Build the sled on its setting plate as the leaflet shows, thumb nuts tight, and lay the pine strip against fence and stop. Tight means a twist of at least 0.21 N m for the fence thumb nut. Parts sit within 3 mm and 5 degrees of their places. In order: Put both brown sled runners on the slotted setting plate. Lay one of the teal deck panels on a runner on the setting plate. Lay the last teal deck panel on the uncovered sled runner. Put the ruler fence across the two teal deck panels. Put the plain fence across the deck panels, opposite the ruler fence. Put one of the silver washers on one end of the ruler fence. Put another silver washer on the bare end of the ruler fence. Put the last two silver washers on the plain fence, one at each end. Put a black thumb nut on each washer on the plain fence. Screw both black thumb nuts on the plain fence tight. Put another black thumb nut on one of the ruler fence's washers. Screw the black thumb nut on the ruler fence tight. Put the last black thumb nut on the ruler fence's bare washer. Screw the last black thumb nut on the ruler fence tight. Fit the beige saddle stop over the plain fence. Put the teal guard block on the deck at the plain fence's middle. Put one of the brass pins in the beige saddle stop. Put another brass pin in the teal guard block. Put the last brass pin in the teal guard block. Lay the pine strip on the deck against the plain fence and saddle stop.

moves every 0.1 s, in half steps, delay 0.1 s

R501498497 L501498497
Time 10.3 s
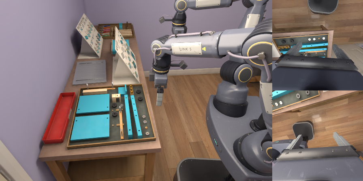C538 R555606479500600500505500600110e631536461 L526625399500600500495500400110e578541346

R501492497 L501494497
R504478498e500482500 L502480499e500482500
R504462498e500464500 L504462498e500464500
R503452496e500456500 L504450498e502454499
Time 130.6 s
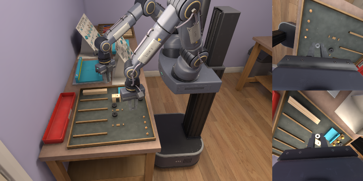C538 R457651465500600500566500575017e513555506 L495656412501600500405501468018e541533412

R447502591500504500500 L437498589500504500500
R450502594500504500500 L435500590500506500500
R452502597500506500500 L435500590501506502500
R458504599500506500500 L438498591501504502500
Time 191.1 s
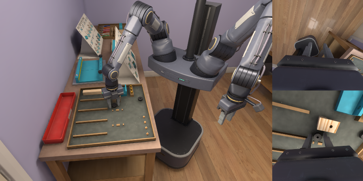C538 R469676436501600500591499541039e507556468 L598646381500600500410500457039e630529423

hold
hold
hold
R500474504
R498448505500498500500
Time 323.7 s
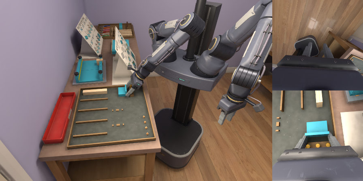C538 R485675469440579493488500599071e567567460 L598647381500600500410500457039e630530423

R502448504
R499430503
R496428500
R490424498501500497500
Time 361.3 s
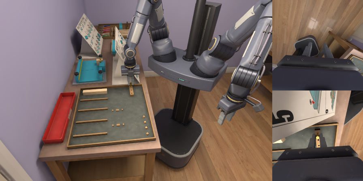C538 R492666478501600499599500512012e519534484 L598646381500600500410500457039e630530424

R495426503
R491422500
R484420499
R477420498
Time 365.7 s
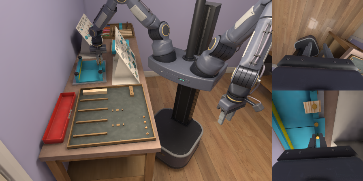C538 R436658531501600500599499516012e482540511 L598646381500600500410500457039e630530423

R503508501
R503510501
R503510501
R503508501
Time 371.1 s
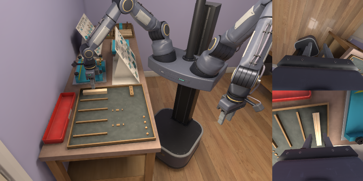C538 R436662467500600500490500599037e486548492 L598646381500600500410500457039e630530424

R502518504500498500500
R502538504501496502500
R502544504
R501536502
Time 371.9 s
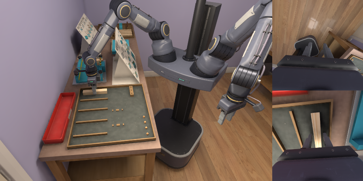C538 R436674468500600501488499599037e482555489 L598646381500600500410500457039e630530424

R501500502
R501500502500500500481
hold
R501498502
hold
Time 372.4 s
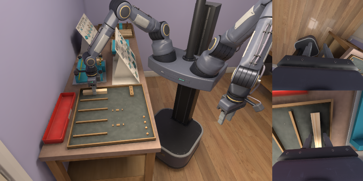C538 R436674468500600501488499599037e482555489 L598646381500600500410500457039e630530424

hold
hold
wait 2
R501474502
R501450502
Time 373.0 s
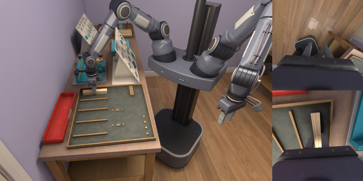C538 R436674468500600501488499599023e482555489 L598646381500600500410500457039e630530424

R501434502
R502432504
R501430502
R501426502e527464514
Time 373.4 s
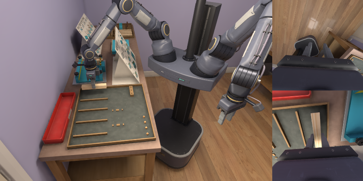C538 R436662468499600500488500599023e486548492 L598646381500600500410500457039e630530424

R500428504500502500500e527466514
R500430509500506500500
R497436526500518500500
R494450543499528498500
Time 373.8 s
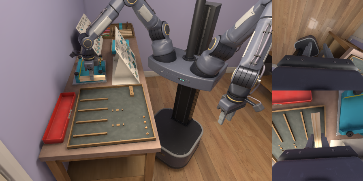C538 R436646468499600500490500600023e492539496 L598646381500600500410500457039e630530423

R492470551499534498500
R492486555500538500500
R492496555500538500500
R491498554500536500500
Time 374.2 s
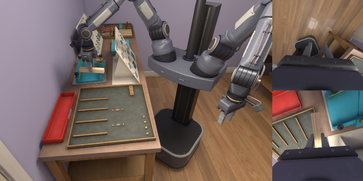C538 R434639478500600500514500599023e494535502 L598646381500600500410500457039e630530423

R493498553500536500500
R494498555501538502500
R492498555500538500500
R493500553500536500500
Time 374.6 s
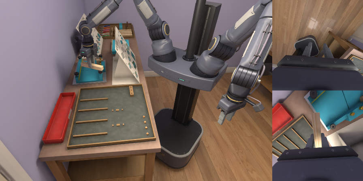C538 R432639490500600500542500591023e494534505 L598646381500600500410500457039e630530423

R491498554500536500500
R491498554500536500500
R494498555500536500500
R494498555500538500500
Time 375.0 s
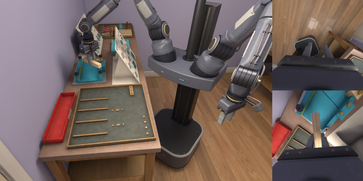C538 R430639501500600500565500576023e492533508 L598646381500600500410500457039e630530423

R493498553500536500500
R493500553500536500500
R493500553500538500500
R491500554500538500500
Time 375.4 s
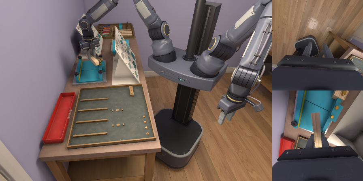C538 R428639512500600500583500556023e491534510 L598646381500600500410500457039e630530423

R491502554501536502500
R493512553501536502500
R494536550500534500500
R494562543500528500500
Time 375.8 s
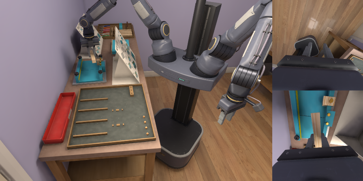C538 R426640524500600500595500530023e488535512 L598646381500600500410500457039e630530423

R495586527500518500500e452550488
R500598509e451556486
R501586502e460550491
R503562501
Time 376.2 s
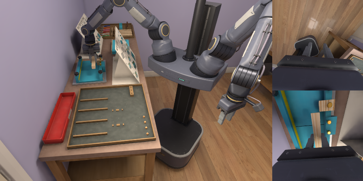C538 R425658529500600500599500516023e478545510 L598646381500600500410500457039e630530423

R503532501
hold
hold
hold
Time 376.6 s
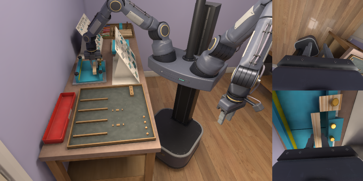C538 R425667530500600500599500517023e474550510 L598646381500600500410500457039e630530424

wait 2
R502502499500502500500
R502506499
R502508499
R503508501
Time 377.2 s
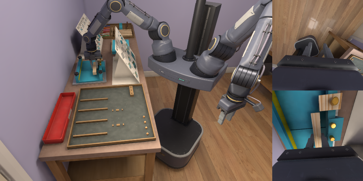C538 R425667529500600500599500516023e474551510 L598646381500600500410500457039e630530424

R503508501
R503510501
R503510501
R500508500
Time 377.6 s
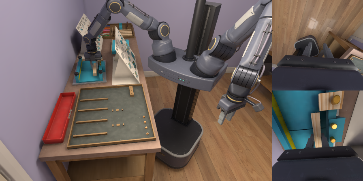C538 R425670529500600500599500516023e473552509 L598646381500600500410500457039e630530424

hold
R501498502
hold
hold
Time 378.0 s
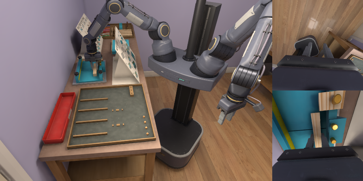C538 R425670529500600500599500516023e472553509 L598646381500600500410500457039e630530424

R502498499
hold
hold
R501498502500500500514
R501498502500500500507
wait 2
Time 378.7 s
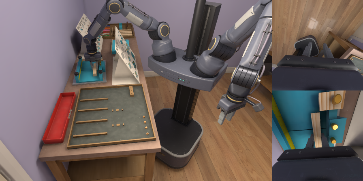C538 R425670529500600500599500516023e473553509 L598646381500600500410500457039e630530424

hold
hold
R502494499
R500478500
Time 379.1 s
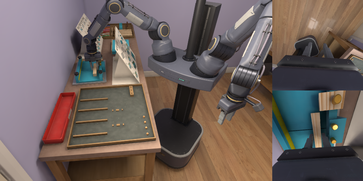C538 R425670529500600500599500516030e473553509 L598646381500600500410500457039e630530424

R496468500
R477474498
R460488495
R454502494
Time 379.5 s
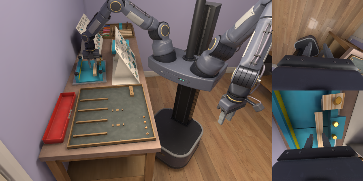C538 R421665528500600500599500516030e474551509 L598646381500600500410500457039e630530424

R462512494
R481522498
R496528502
R508524503
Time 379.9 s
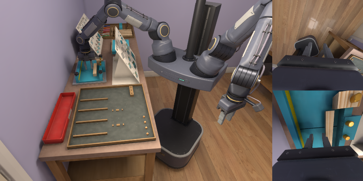C538 R415669527500600500599500516030e470557509 L598646381500600500410500457039e630530424

R513516505
R519508506
R521500507
R521498505
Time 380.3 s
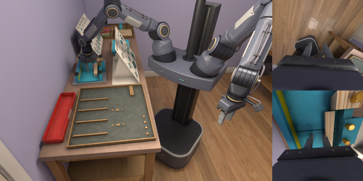C538 R418672528500600500599500516030e469558509 L598646381500600500410500457039e630530424

R519498506
R515498504
R510498502
hold
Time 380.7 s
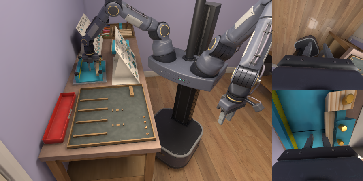C538 R421672529500600500599500516030e470556510 L598646381500600500410500457039e630530424

hold
R496494502
R491486500
R491458500
R497430499
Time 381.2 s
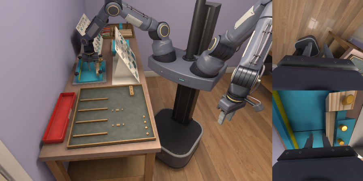C538 R420671529500600500599500516030e470555510 L598646381500600500410500457039e630530424

R504416503
R509416509
R517418521
R527424531
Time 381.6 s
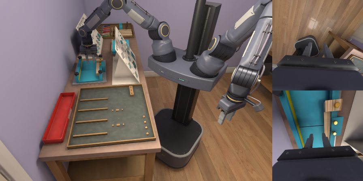C538 R420654530500600500599500516030e477546511 L598646381500600500410500457039e630530424

R534434541
R539442548
R536452542
R530462534
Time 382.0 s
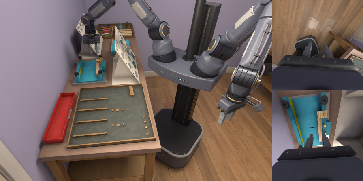C538 R427640538500600500599500516030e487535517 L598646381500600500410500457039e630530424

R519478520
hold
R501500502
hold
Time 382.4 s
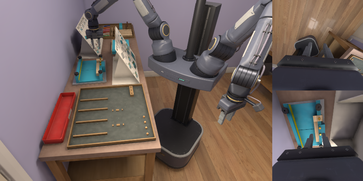C538 R431634542500600500599500516030e491531521 L598646381500600500410500456039e630530424

hold
hold
hold
hold
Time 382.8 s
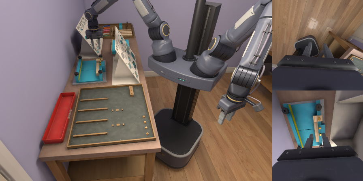C538 R431635542500600500599500516030e491531521 L598646381500600500410500457039e630530424

hold
hold
hold
hold
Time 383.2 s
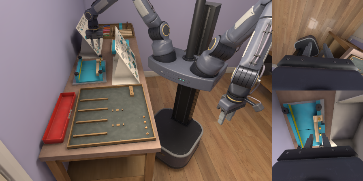C538 R431635542500600500599500516030e491531521 L598646381500600500410500457039e630530424

done
